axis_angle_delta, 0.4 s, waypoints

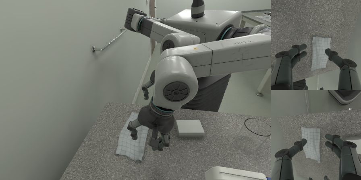R 518 184 983, 21 -21 -95, -67 68 -30, 50, tips 0 -34 145, 12 33 147, -12 33 147. L 658 321 983, 21 -22 -95, 66 -69 30, 50, tips 0 34 146, 12 -33 147, -12 -33 147. Camera 775 530 1354, -36 -72 -59, -85 51 -10

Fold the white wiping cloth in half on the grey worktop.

right position: 0.0 0.0 0.2; rotation: 0.29 0.91 -0.30 0.2; gripper: 5.0; thumb: 0.0 0.0 0.0; index: 0.0 0.1 0.0; middle: 0.0 0.0 0.0
left position: 0.1 0.1 0.2; rotation: 0.73 0.68 -0.10 0.3; gripper: 5.0; thumb: 0.0 0.0 0.0; index: 0.0 0.0 0.0; middle: 0.0 0.0 0.0
